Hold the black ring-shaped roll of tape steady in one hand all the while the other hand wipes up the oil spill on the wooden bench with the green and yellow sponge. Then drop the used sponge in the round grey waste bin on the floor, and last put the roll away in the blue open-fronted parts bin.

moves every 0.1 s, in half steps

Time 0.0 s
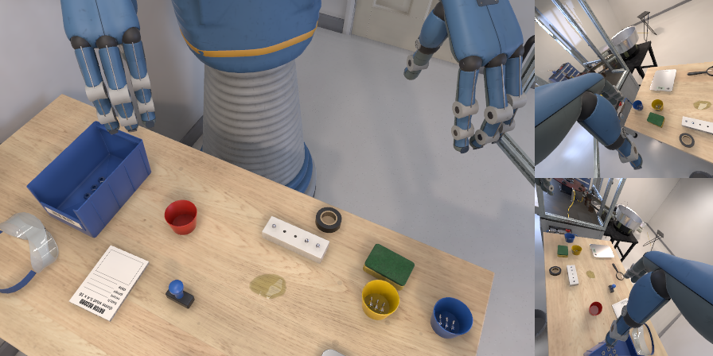C552 R441627402498600499528500404153t526483696i537667699m507668700r478668694e395496518 L574628392501600500469500595154t526517696i537333698m507332700r478331694e607534523

R502496504 L502498504
hold
Ri501500500m501500500r500484502
R501496503i503500500m502500500r500434490
Ri504500500m503500500r502406454 L499496504
Rm503500500r504419417
Rr504463426
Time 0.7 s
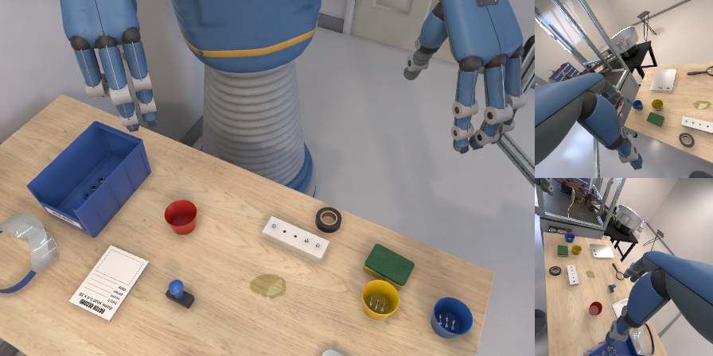C552 R441627402498600499528500404153t526483696i541667699m510668700r480572648e395496517 L574628392501600500469500595154t526517696i537333698m507332700r478331694e607534523

L502496504
Rr500500488
Rr500500497
R502500504 L502502504
R502510504e505518482 L502512504e497526486
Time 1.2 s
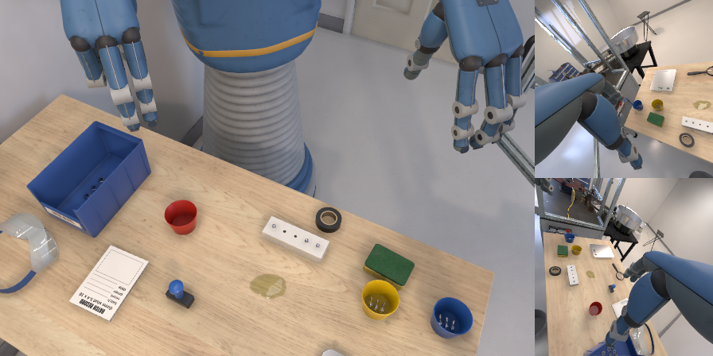C552 R441627402498600499528500404153t526482696i541667699m511668700r482565607e395496517 L574628392501600500469500595154t526517696i537333698m507332700r478331694e607534523

R502524504e507534483 L502526504e497540486
R501540503e505550482 L501540503e497556486
R501552503e507554478 L501552503e497562486
R501556503e508556477 L501556503e497562486
R502554504e507556478 L501556506e499562487
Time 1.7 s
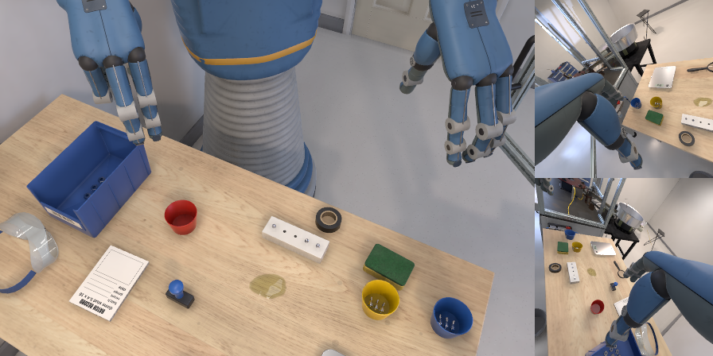C552 R441637402498600499528500404153t526482696i541667699m511668700r482565607e396505517 L574639392501600500469500595154t526517696i537333698m507332700r478331694e607543523

R502548504e505556482 L501550506e499562487
R501546506e504554483 L501546506e498562489
R501544506e504554483 L502544504e498560489
R501544503e505554482 L501544503e497560486
R501544503e505554482 L502544501e497560486
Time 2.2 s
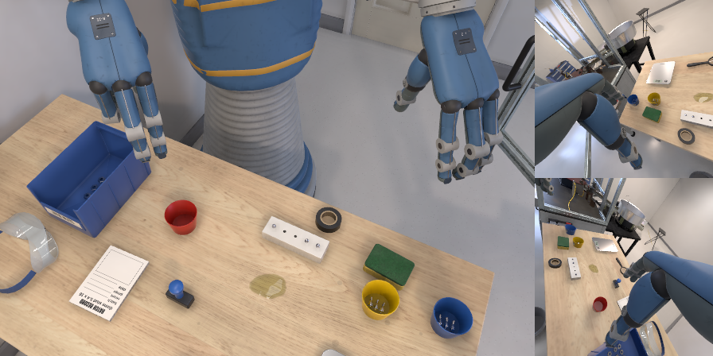C552 R441649402498600499528500404153t526482696i541667699m511668700r482565607e396516516 L574650392501600500469500595154t526517696i537333698m507332700r478331694e607554523

R501544503e504554483 L501544503e498560489
R502544504e506554484 L502544504e498560489
R502544504e506554484 L501544506e498560489
R502544504e507554483 L502546504e498560489
R501540503e503554485 L501542503e498560489
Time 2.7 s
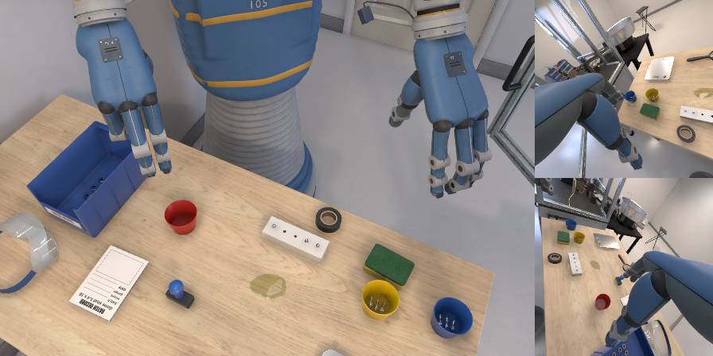C552 R441660402498600499528500404153t526482696i541667699m511668700r482565607e396527516 L574661392501600500469500595154t526517696i537333698m507332700r478331694e607565523

R501530503e499552490 L501532503e497556491
R501516503 L501516503
hold
hold
hold
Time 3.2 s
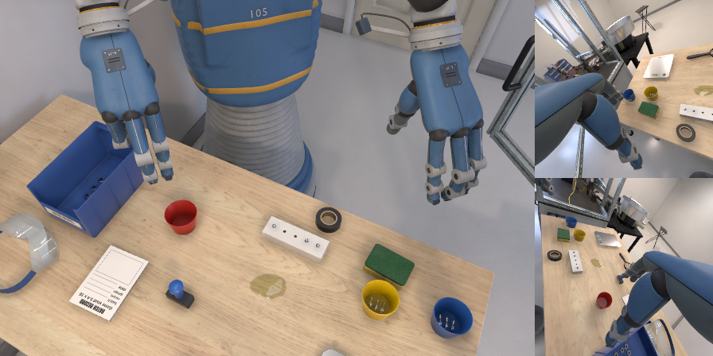C552 R441664403498600499528499404153t526482696i541667699m511668700r482565607e395533518 L574665392501600500469500595154t526517696i537333698m507332700r478331694e607571523

hold
hold
R516498501500498500500t500502501i501497501m500498500
R531498501500496500500t500510502i501486501m500490500
R554500498500492500500t500511502i500485501m500488500
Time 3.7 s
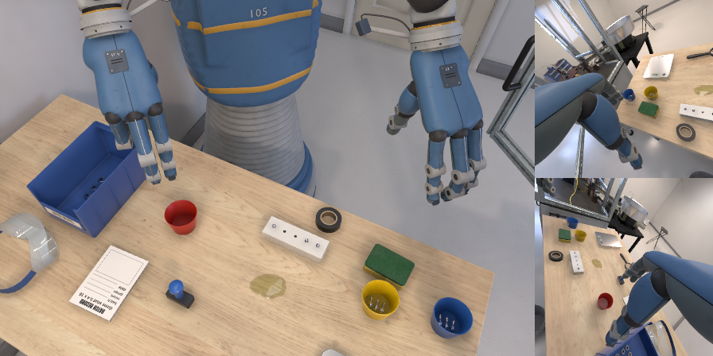C552 R443664402498600499529500404152t527486697i542662700m511665700r482565607e396533516 L574666392501600500469500595154t526517696i537333698m507332700r478331694e607571523

R572504498499488502500t500511501i500488500m500488500
R590510495499484502500t500511500i500489500m500488500
R600514495498482499500t500510500i500489500m500488500
R604518493498482499500t500510500i500489500m500488500
R602520492499482497500t500510500i500489500m500488500
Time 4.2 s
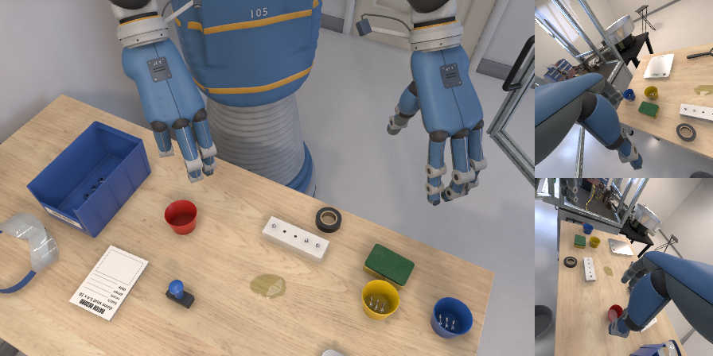C552 R463668401497600499540501408113t527503698i542641700m511644700r482565607e405535508 L574666392501600500469500595154t526517696i537333698m507332700r478331694e607571523

R600522491498482496500t500510500i500496500m500488500
R599526492498482496500t500509500i500496500m500495500
R598528494498482496500t500508500i500497500m500495500
R598530494498482496500t500503500i500495500r500500499
R595530494498482496500t500500499i500498500r500500499
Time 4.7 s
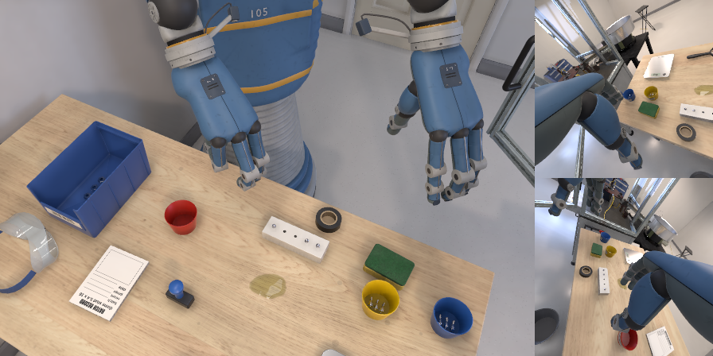C552 R485674398497600499553501415090t527516698i542632700m511633700r482565607e414540496 L575666392501600500469500595154t526517696i537333698m507332700r478331694e607571523

R595532494498482496500t500503500i500498500m500498500
R594534493498482496500t500514499i500493499m500493499r500500496
R592536492498482496500t500503500i500499500m500499500r500500501
R589538490498482496500t500498500i500502500m501502500
R587542489498484496500
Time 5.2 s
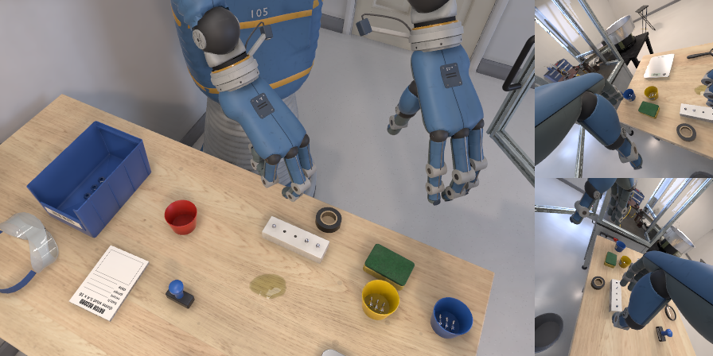C552 R507683396497600499565501424082t527521698i542629700m511630699r482565606e424549484 L575666392501600500469500595154t526517696i537333698m507332700r478331694e607571523

R584546489498486496500
R584550489498486496500
R582554490498486496500
R580558489498486496500
R572558490496488495500
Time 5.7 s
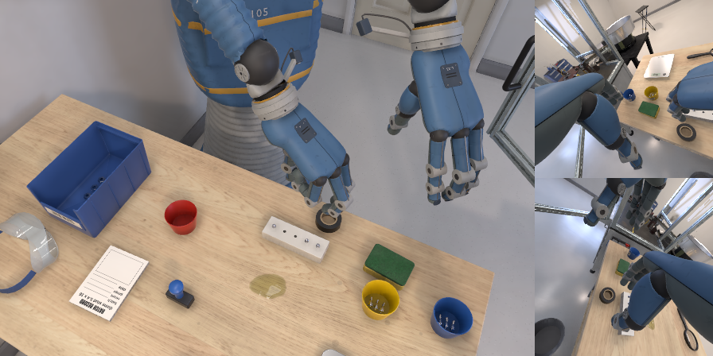C552 R527695393497600499574502432087t527518698i542631700m511632699r482565607e435562472 L575666392501600500469500595154t526517696i537333698m507332700r478331694e607571524

R562552491496488495500
R548540494
R533528494498494496500
R517514497
hold
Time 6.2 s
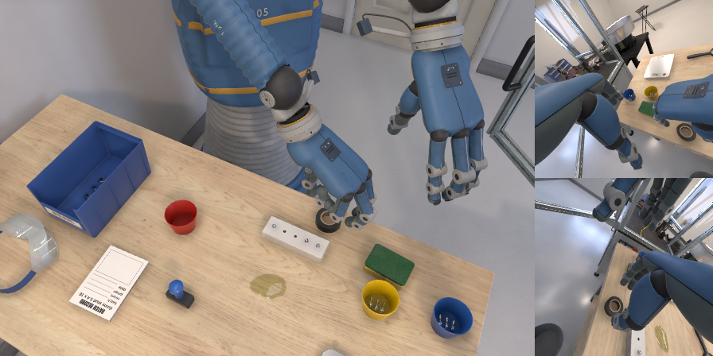C552 R538705392497600499578501437087t527518698i542631700m512632699r482565607e441571465 L575666392501600500469500595154t526517696i537333698m507332700r478331694e607571524

hold
hold
hold
hold
hold
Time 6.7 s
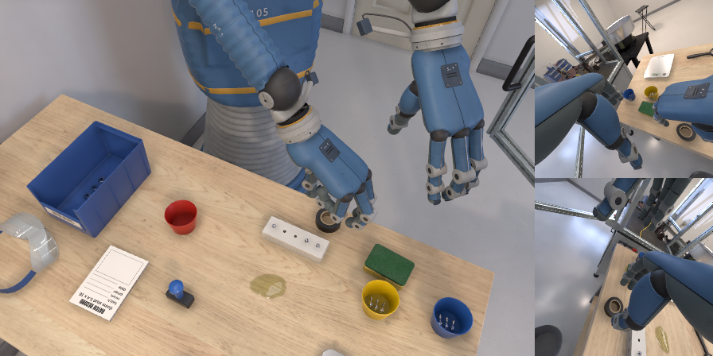C552 R538705392499600498578500437087t527518698i542631700m511632699r482565607e441571465 L575666392501600500469500595154t526517696i537333698m507332700r478331694e607571524

R498496503
R495494504
hold
R496494502
hold
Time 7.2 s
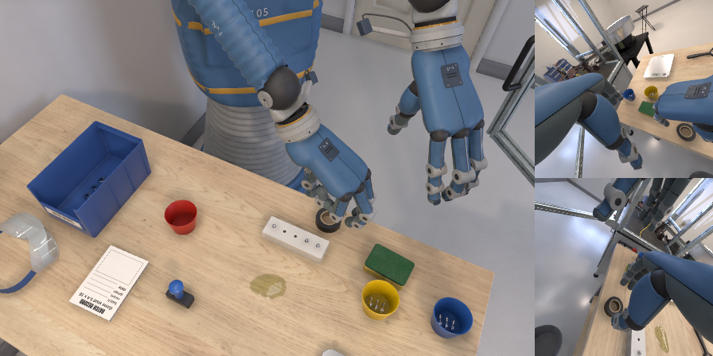C552 R537704392499600498578499437087t527518698i542631700m511632699r482565607e440571465 L575666392501600500469500595154t526517696i537333698m507332700r478331694e607571524

hold
R499502502
R498508503
R499518504
R499524504
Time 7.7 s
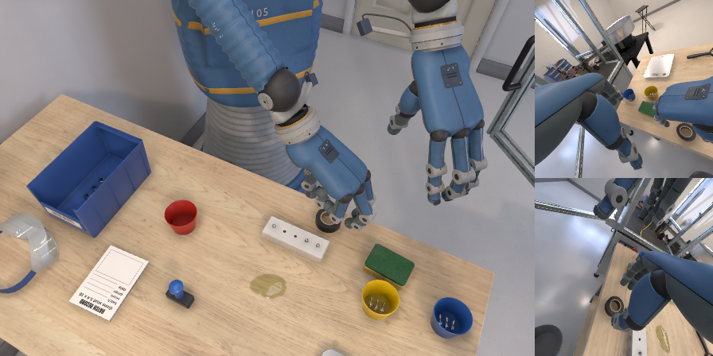C552 R538706392499600498578500437087t527518698i542631700m511632699r482565607e441572465 L575666392501600500469500595154t526517696i537333698m507332700r478331694e607571524

R499530504
R498534503
R497536505
R498536506
R499532504
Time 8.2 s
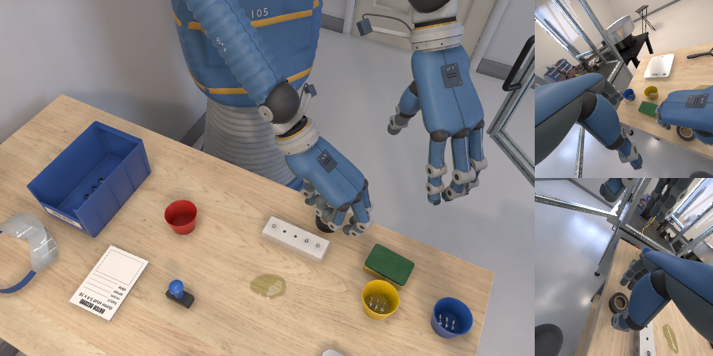C552 R538714392499600498578500437087t527518698i542631700m511632699r482565607e444576463 L575666392501600500469500595154t526517696i537333698m507332700r478331694e607571524

R499530504
R499522502
R498514503
R498506503
hold
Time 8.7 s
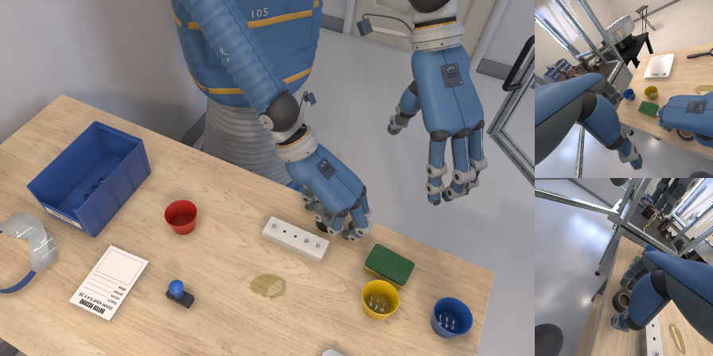C552 R538719392499600498578499437087t527518698i542631700m511632699r482565607e446578462 L575666392501600500469500595154t526517696i537333698m507332700r478331694e607571524

R498500503
Rm499500500
hold
Rt500504500i500496500m500496500
Rt500505500i500495500m500495500
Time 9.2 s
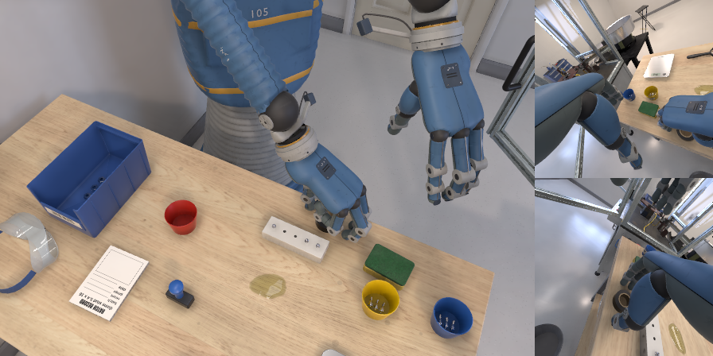C552 R538720392499600498578499437087t527518698i542631700m511631699r482565607e446578462 L575666392501600500469500595154t526517696i537333698m507332700r478331694e607571524

hold
Rt500504500i500495500m500495500
Rt500504500i500495500m500495500
Rt500504500i500495500m500495500
Rt500504500i500495500m500495500
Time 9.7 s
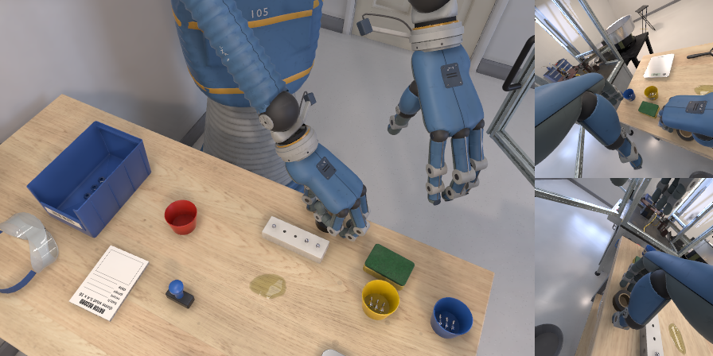C552 R538719392499600498578499437074t527523698i542625700m511623699r482565607e446578462 L575666392501600500469500595154t526517696i537333698m507332700r478331694e607571524

Rt500504500i500495500m500495500
Rt500504500i500495500m500495500
Rt500505500i500495500m500495500
Rt500505500i500495500m500495500
R494498501t500505500i500495500m500495500
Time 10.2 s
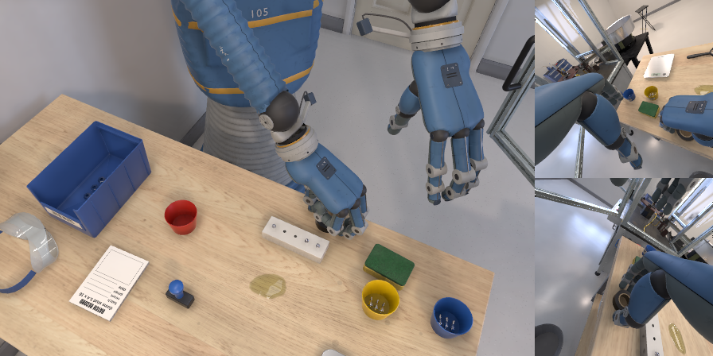C552 R538719392499600498578499437063t527528698i542619700m511615699r482565607e446578462 L575666392501600500469500595154t526517696i537333698m507332700r478331694e607571524

R494496501t500505500i500494500m500495500
R494496501t500505500i500494500m500495500
Rt499500500i500494500m500501500
R496496502i500494500m500501500
Ri500494500
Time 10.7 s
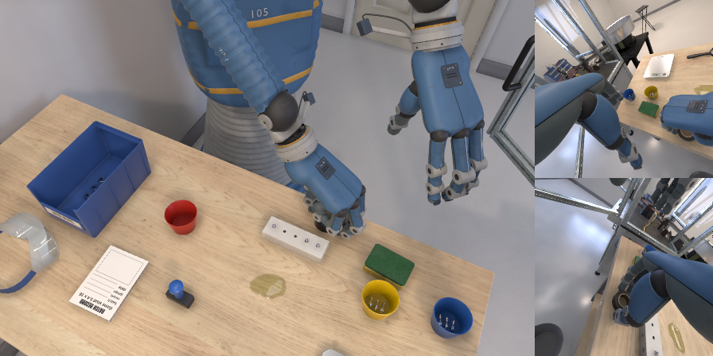C552 R537719392499600498578500437056t526530698i542610700m511613700r482565607e445578462 L575666392501600500469500595154t526517696i537333698m507332700r478331694e607571524

Rt500503500i500499500m500499500
Rt501510499i500498499m500497499r500500498
Rt501516497i499496498m500494498r500500495
Rt501519497i499492498m500492498
Rt501517497r500500495
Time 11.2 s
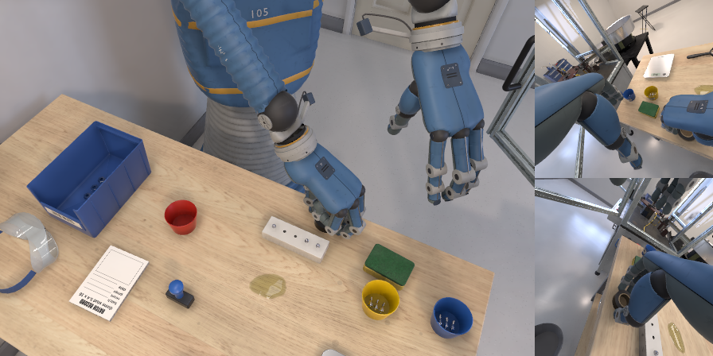C552 R537719392499600498578500437052t526533698i542609700m511613699r482565603e445578462 L575666392501600500469500595154t526517696i537333698m507332700r478331694e607571524

Ri499490498m500491497r500500495
hold
Rr500501496
Rt502517497i499491498r500501496
hold
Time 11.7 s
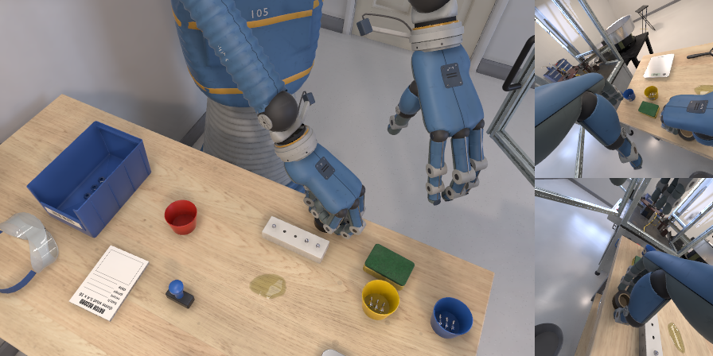C552 R537719392499600498578500437051t526533698i542609700m511612699r482566596e445578462 L575666392501600500469500595154t526517696i537333698m507332700r478331694e607571524

Rm499492498r500501496
R499490502
R499478502r500501497
R499460502r500502498
R499442502
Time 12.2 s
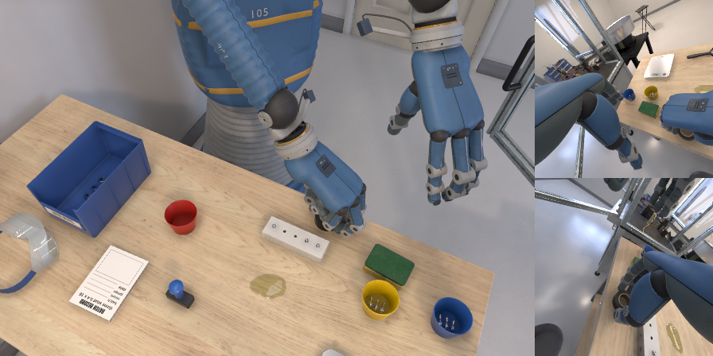C552 R537717392499600498578500437051t526533698i542609700m511612699r482567591e444577463 L575666392501600500469500595154t526517696i537333698m507332700r478331694e607571524

R494430501500502500500
R487426501500506500500e479478510
R471428500500510500500
R452432499500512500500
R432436497500514500500
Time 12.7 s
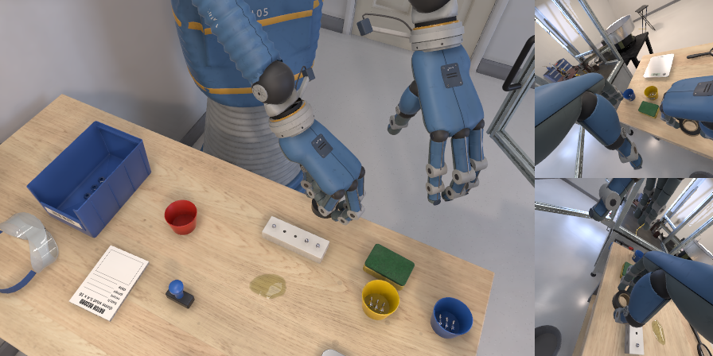C552 R533701392499600497574499433051t526533698i542609700m511612699r482568591e439566469 L575666392500600500469500595154t526517696i537333698m507332700r478331694e607571524

R414440495502514501500
R405446494502516501500
R404456493502516501500
R408464496502516501500
R411470496503518502500
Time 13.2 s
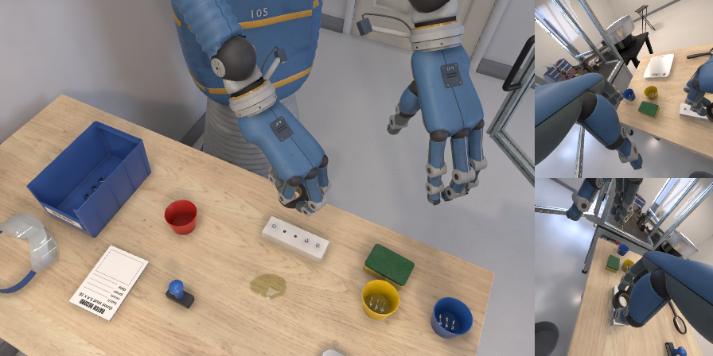C552 R513690390500600497565498424051t526533698i542609700m511612699r482568591e428555477 L575666392500600500469500595154t526517696i537333698m507332700r478331694e607571524

R416474496503518502500
R416476496503520502500
R416478496502522504500
R415476498501522503500
R413478500501520503500
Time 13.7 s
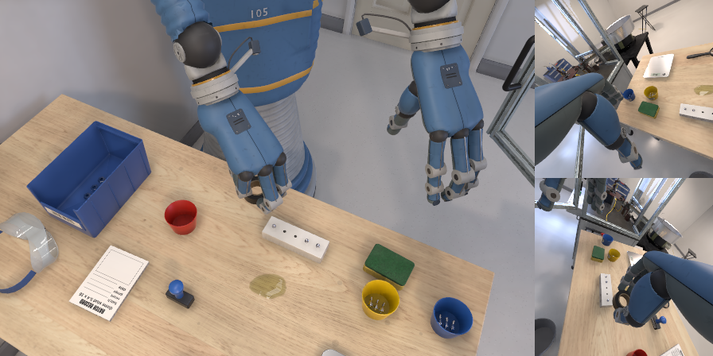C552 R494685389500600498552498415051t526533698i542609700m511612699r482568591e422548485 L574666392500600500469500595154t526517696i537333698m507332700r478331694e607571523

R413480500501520503500
R413480497501522503500
R412482498502522504500
R410482497502522504500
R409482499502520504500
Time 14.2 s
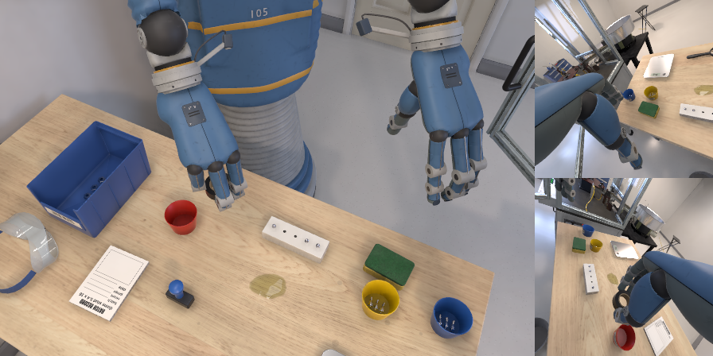C552 R474681388500600498537499407051t526533698i542609700m511612699r482568591e418543493 L574666392501600500469500595154t526517696i537333698m507332700r478331694e607571523

R408484501501520503500
R408484501501520503500
R406486500501522503500
R406488500501522503500
R403490500501522503500
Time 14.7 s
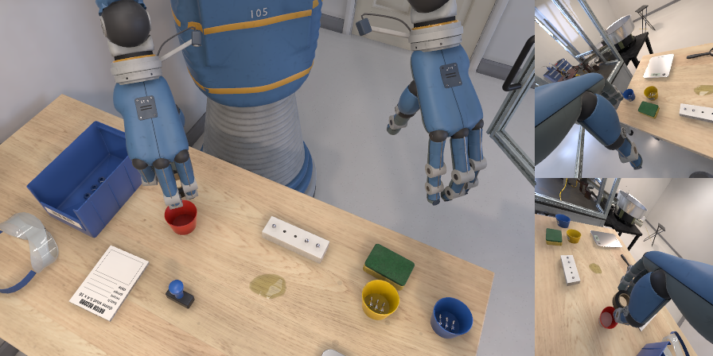C552 R453678387499600499521499402051t526533698i542609700m511612699r482568591e414539499 L574666392501600500469500595154t526517696i537333698m507332700r478331694e607571523

R405490498501522503500
R407492498501520503500
R415494501501518503500
R430496501501516503500
R446494502499512504500
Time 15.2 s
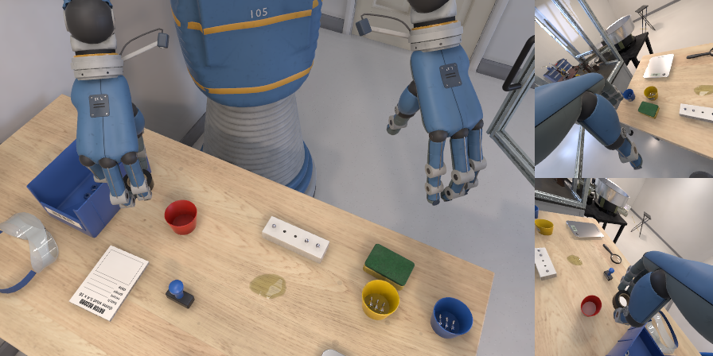C552 R432677386500600499506499400051t526533698i542609700m511612699r482568591e409538502 L574666392501600500469500595154t526517696i537333698m507332700r478331694e607571523

R467496502499508504500
R486496503
hold
R501496503501500503500
hold
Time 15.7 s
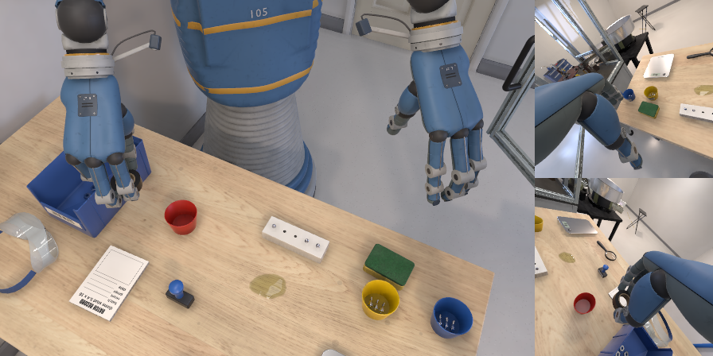C552 R427677386498600499503499400051t527533698i542609700m511612699r482568591e411537502 L574666392501600500469500595154t526517696i537333698m507332700r478331694e607571523

hold
hold
Li501500500m501500500r500513502
Li503500500m502500500r500559493
Li504500500m503500500r502598452
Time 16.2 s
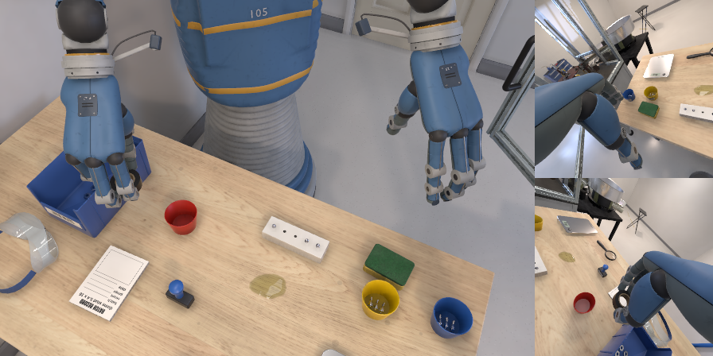C552 R427677386498600499503499400051t527533698i542609700m511612699r482568591e411537502 L574666392501600500469500595154t526517696i538333699m508332700r478352695e607571523

Lm503500500r503584421
Lr503541429
Lr502508463
Lr501500486
Lr500500492
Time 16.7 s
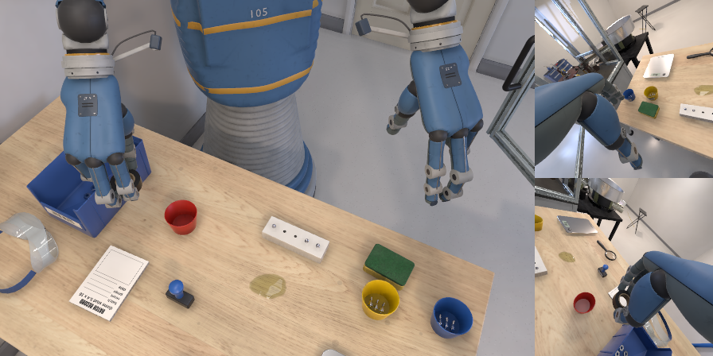C552 R427677386498600499503499400051t527533698i542609700m511612699r482568591e411537502 L574666392501600500469500595154t526518696i541333699m511332700r482436611e607571523

L500498500499498502500t500492502i501512501m500508500r500499495
L500502493499496502500t500488502i501516501m500512500
L498506482496490502500t500490501i500514500m500512500
L495512472495486504500t500488500i500510500m500512500
L493518464494480506500t500490500i500505500m500511500
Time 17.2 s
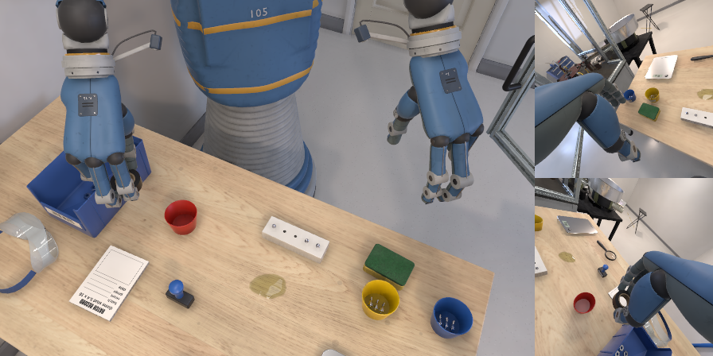C552 R427677386498600499503499400051t527533698i542609700m511612699r482568591e411537502 L574667389499600499464501593130t527504698i542351699m511346700r482435607e605572521

L492526458493478507500t500497500m500502500r500500499
L494532455490474508500t500489501i500507500m500506500r500500496
L494536455490474508500t500498500i500502500m500502500r500501500
L495538458490474508500t500488501i500505501m500507500r500500498
L494540459490474508500t500503499i500497500m501500500r500500503
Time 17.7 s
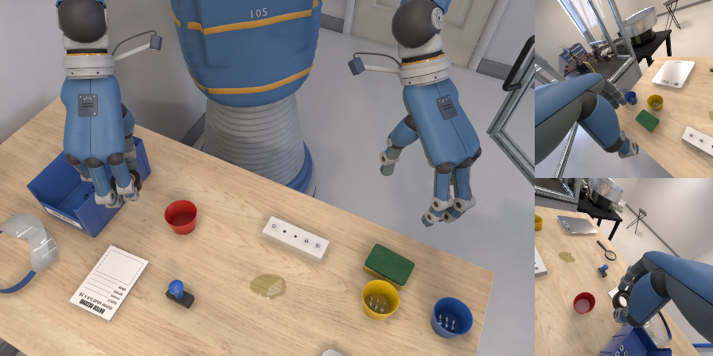C552 R427677386498600499503499400051t527533698i542609700m511612699r482568591e411537502 L571675378493600494446502584112t527494699i542357700m511355700r482436605e597577512

L494544462490474508500t500503499i500497500m500499500
L495546465488474507500r500500502
L495548465488474507500m500499500
L495552468489476505500
L496556471489476505500
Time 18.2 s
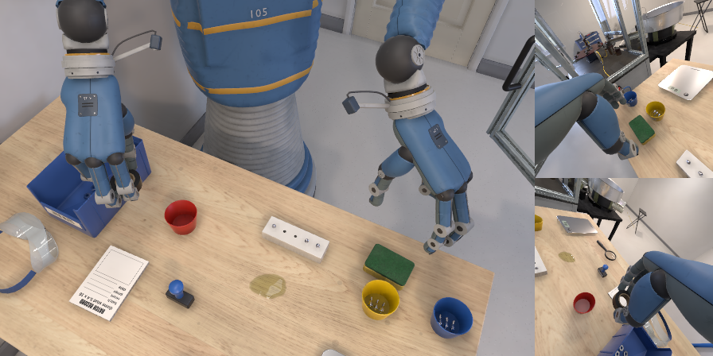C552 R427677386498600499503499400051t527533698i542609700m511612699r482568591e411537503 L570686368489598485430503571116t526496698i542354700m511354700r482435607e589584503

L496562473489476505500
L497562476488478504500
L496560481489480502500
L496552485492484502500
L498540492494488501500e467542473
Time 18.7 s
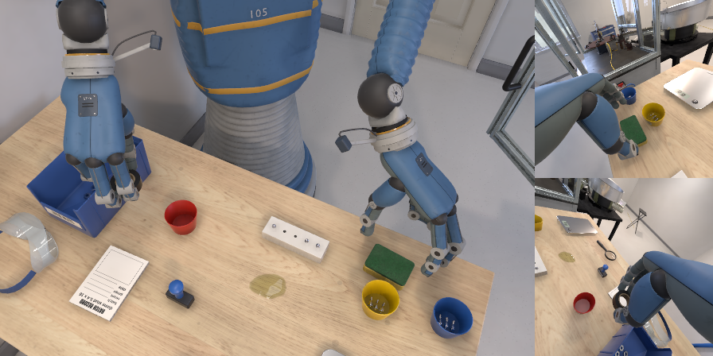C552 R427677386498600499503499400051t527533698i542609700m511612699r482568591e411537503 L568701362489597477419505558116t527496698i542354700m511354700r482435607e581593496

L499524497494492501500
L500510500
Rt503517497i498490498m501492498r499501499 L501500503
hold
hold
